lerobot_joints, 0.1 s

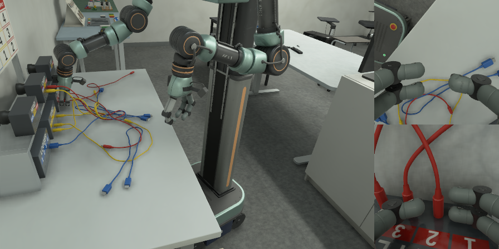R joints 27 2 46 -16 -67 -71, 568 -326 23, 12 -28 -95, 27 93 -24, 24, tips 0 -21 129, 12 20 131, -12 20 131. L joints -14 13 124 13 -105 -149, 352 273 171, 8 -1 -100, 92 39 7, 24, tips 0 21 129, 12 -20 131, -12 -20 130. Torso joints 887. Base. Camera 715 838 580, -49 -69 -53, -83 56 5
{"right_j1.pos": 27.3, "right_j2.pos": 2.3, "right_j3.pos": 46.2, "right_j4.pos": -15.7, "right_j5.pos": -66.5, "right_j6.pos": -71.0, "right_grip.pos": 19, "right_thumb_x.pos": 0.0, "right_thumb_y.pos": -20.8, "right_thumb_z.pos": 129.2, "right_index_x.pos": 11.5, "right_index_y.pos": 20.0, "right_index_z.pos": 130.6, "right_middle_x.pos": -11.5, "right_middle_y.pos": 19.7, "right_middle_z.pos": 130.6, "left_j1.pos": -13.7, "left_j2.pos": 13.1, "left_j3.pos": 124.4, "left_j4.pos": 13.5, "left_j5.pos": -104.9, "left_j6.pos": -149.0, "left_grip.pos": 19, "left_thumb_x.pos": 0.0, "left_thumb_y.pos": 20.8, "left_thumb_z.pos": 129.2, "left_index_x.pos": 11.5, "left_index_y.pos": -19.8, "left_index_z.pos": 130.5, "left_middle_x.pos": -11.5, "left_middle_y.pos": -19.9, "left_middle_z.pos": 130.3, "t1.pos": 886.7, "forward.pos": 0.0, "left.pos": 0.0, "turn_left.pos": 0.0}

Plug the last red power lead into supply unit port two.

{"right_j1.pos": 27.4, "right_j2.pos": 1.1, "right_j3.pos": 44.8, "right_j4.pos": -20.4, "right_j5.pos": -65.8, "right_j6.pos": -68.7, "right_grip.pos": 15, "right_thumb_x.pos": 0.0, "right_thumb_y.pos": -18.3, "right_thumb_z.pos": 129.6, "right_index_x.pos": 11.5, "right_index_y.pos": 17.6, "right_index_z.pos": 130.6, "right_middle_x.pos": -11.5, "right_middle_y.pos": 17.0, "right_middle_z.pos": 130.7, "left_j1.pos": -13.7, "left_j2.pos": 13.1, "left_j3.pos": 124.4, "left_j4.pos": 13.5, "left_j5.pos": -104.9, "left_j6.pos": -149.0, "left_grip.pos": 19, "left_thumb_x.pos": 0.0, "left_thumb_y.pos": 21.4, "left_thumb_z.pos": 128.9, "left_index_x.pos": 11.5, "left_index_y.pos": -19.8, "left_index_z.pos": 130.6, "left_middle_x.pos": -11.5, "left_middle_y.pos": -20.3, "left_middle_z.pos": 130.4, "t1.pos": 886.7, "forward.pos": 0.0, "left.pos": 0.0, "turn_left.pos": 0.0}
